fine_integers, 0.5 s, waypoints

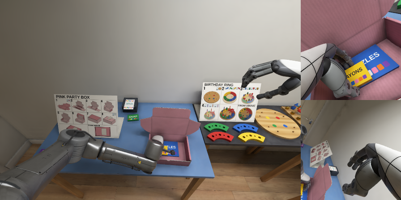R 487 -353 1329, 27 39 -88, 50 72 47, 48, tips 13 19 134, 25 83 135, 7 83 135, -11 84 131. L 534 -67 829, -1 -12 -99, -100 7 1, 57, tips 12 -12 134, 25 -85 135, 7 -85 135, -11 -85 131. Base. Head 0 41. Camera 139 -3 1591, 75 0 -66, 0 -100 0
48657,-35339,132903,8697,27773,6958,4786,1339,1893,13394,2480,8300,13539,676,8297,13531,-1088,8425,13104,53384,-6672,82939,20770,-22326,1169,5709,1215,-1164,13443,2484,-8457,13544,688,-8529,13504,-1119,-8478,13111,0,0,0,13,7218

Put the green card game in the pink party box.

48678,-35341,132893,8693,27772,6944,4809,1370,1899,13414,2484,8328,13537,679,8291,13534,-1092,8443,13101,53404,-6692,82957,20771,-22328,1170,7051,1168,-759,13416,2484,-9357,13544,688,-9429,13504,-1119,-9478,13111,5,-15,2,22,7219
